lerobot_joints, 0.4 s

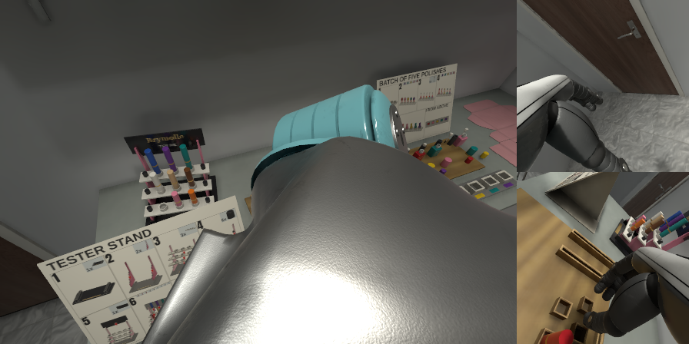R joints -34 23 74 68 77 -91 -110, 14 -597 118, 4 -4 -100, 88 48 2, 29, tips 15 25 124, 21 69 125, 4 69 126. L joints 75 43 -35 119 61 -115 51, 443 235 552, 0 0 -100, -100 0 0, 96, tips 15 12 123, 21 -106 124, 4 -106 125. Torso joints 496. Base. Head -71 50. Camera 47 -73 749, 21 -61 -76, -95 -32 0
{"right_j1.pos": -33.8, "right_j2.pos": 22.7, "right_j3.pos": 73.9, "right_j4.pos": 68.5, "right_j5.pos": 77.4, "right_j6.pos": -90.9, "right_j7.pos": -109.8, "right_grip.pos": 30, "right_thumb_x.pos": 15.0, "right_thumb_y.pos": 25.2, "right_thumb_z.pos": 124.5, "right_index_x.pos": 21.1, "right_index_y.pos": 68.9, "right_index_z.pos": 125.1, "right_middle_x.pos": 3.9, "right_middle_y.pos": 69.3, "right_middle_z.pos": 125.7, "left_j1.pos": 74.6, "left_j2.pos": 43.3, "left_j3.pos": -35.5, "left_j4.pos": 119.1, "left_j5.pos": 61.3, "left_j6.pos": -115.2, "left_j7.pos": 51.1, "left_grip.pos": 100, "left_thumb_x.pos": 15.2, "left_thumb_y.pos": 12.0, "left_thumb_z.pos": 123.1, "left_index_x.pos": 21.2, "left_index_y.pos": -105.7, "left_index_z.pos": 124.2, "left_middle_x.pos": 4.1, "left_middle_y.pos": -106.2, "left_middle_z.pos": 125.3, "t1.pos": 496.1, "forward.pos": 0.0, "left.pos": 0.0, "turn_left.pos": 0.0, "pan.pos": -71.0, "tilt.pos": 49.5}

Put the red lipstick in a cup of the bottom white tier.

{"right_j1.pos": -35.5, "right_j2.pos": 25.3, "right_j3.pos": 76.5, "right_j4.pos": 59.1, "right_j5.pos": 78.2, "right_j6.pos": -89.8, "right_j7.pos": -114.5, "right_grip.pos": 30, "right_thumb_x.pos": 15.2, "right_thumb_y.pos": 25.2, "right_thumb_z.pos": 124.4, "right_index_x.pos": 21.1, "right_index_y.pos": 69.0, "right_index_z.pos": 125.1, "right_middle_x.pos": 3.9, "right_middle_y.pos": 69.7, "right_middle_z.pos": 125.6, "left_j1.pos": 74.7, "left_j2.pos": 43.2, "left_j3.pos": -35.5, "left_j4.pos": 119.1, "left_j5.pos": 61.2, "left_j6.pos": -115.2, "left_j7.pos": 51.1, "left_grip.pos": 100, "left_thumb_x.pos": 15.2, "left_thumb_y.pos": 12.0, "left_thumb_z.pos": 123.1, "left_index_x.pos": 21.2, "left_index_y.pos": -105.7, "left_index_z.pos": 124.2, "left_middle_x.pos": 4.1, "left_middle_y.pos": -106.2, "left_middle_z.pos": 125.3, "t1.pos": 496.1, "forward.pos": 0.0, "left.pos": -0.1, "turn_left.pos": 0.0, "pan.pos": -71.0, "tilt.pos": 49.5}
